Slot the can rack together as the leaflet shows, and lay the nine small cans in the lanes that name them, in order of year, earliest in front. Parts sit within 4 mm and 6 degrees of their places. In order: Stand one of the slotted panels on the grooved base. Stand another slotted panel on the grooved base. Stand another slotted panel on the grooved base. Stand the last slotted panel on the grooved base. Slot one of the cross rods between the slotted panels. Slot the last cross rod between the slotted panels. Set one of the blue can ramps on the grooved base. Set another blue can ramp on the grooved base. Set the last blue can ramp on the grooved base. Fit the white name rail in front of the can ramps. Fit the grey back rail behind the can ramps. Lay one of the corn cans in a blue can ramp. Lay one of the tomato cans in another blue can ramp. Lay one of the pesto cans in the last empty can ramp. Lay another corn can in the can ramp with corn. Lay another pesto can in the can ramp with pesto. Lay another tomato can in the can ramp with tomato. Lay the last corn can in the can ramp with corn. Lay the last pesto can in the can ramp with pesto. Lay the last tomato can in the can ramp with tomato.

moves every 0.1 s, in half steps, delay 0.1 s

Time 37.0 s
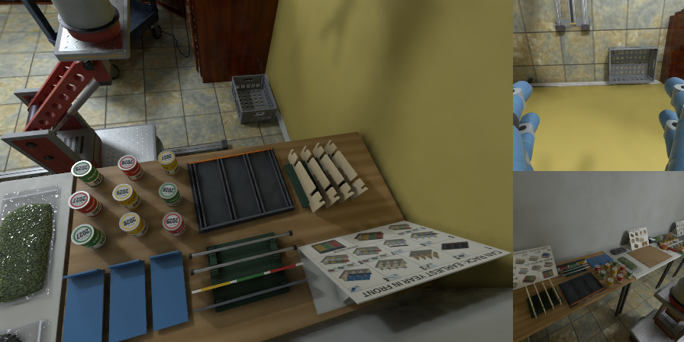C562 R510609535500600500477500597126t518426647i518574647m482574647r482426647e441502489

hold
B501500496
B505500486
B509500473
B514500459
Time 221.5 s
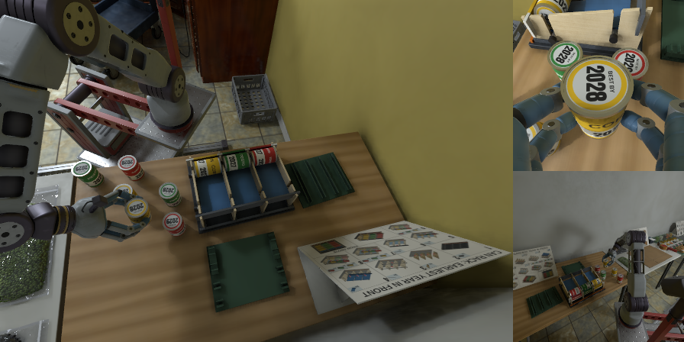C562 R442658299560575528543500409044t518470646i518530646m482530646r482470646e424564361

R550474527482508532500
R550474527484506532500
R550472527484506532500
R550472527484508532500
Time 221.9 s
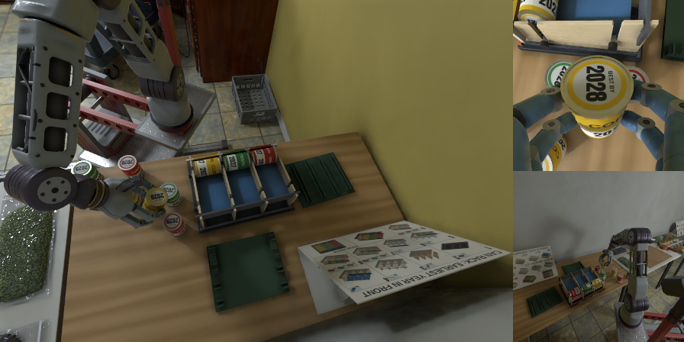C562 R453653305541590515538498407044t518470646i518530646m482530646r482470646e434554380

R550474527484508532500
R550476527484506532500
R548478528484506532500
R548482528484508532500
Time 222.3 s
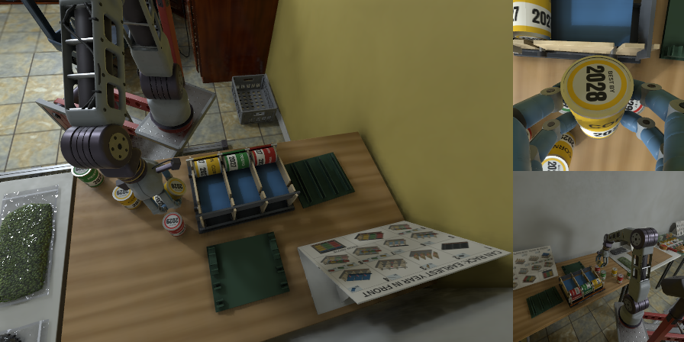C562 R463649311518598502534495406044t518470646i518530646m482530646r482470646e440549396

R550484527484508532500
R550488527484508532500
R549492525484506530500
R549500525486506529500
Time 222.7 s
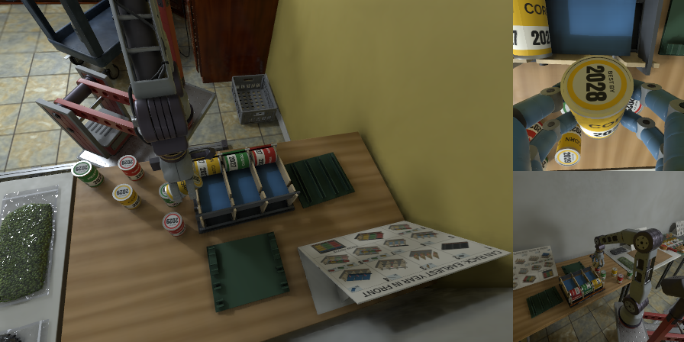C562 R472646316494599489530491405044t518470646i518530646m482530646r482470646e443548404

R549506525486508531500
R547514526484508532500
R547522526484508530500
R545526525486508529500
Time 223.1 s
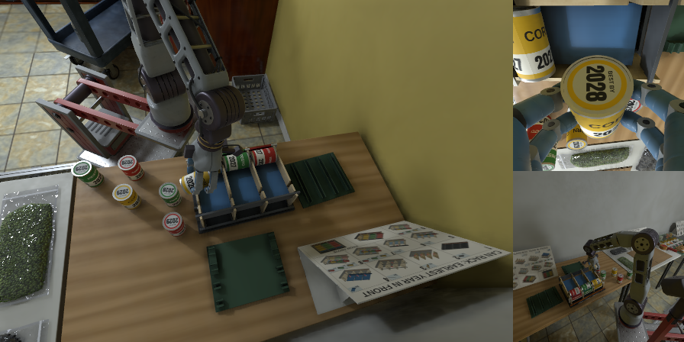C562 R482649321471593478527486405044t518470646i518530646m482530646r482470646e449549402

R539524520486506525500
R529520514489504520500
R517512508495502512500
hold
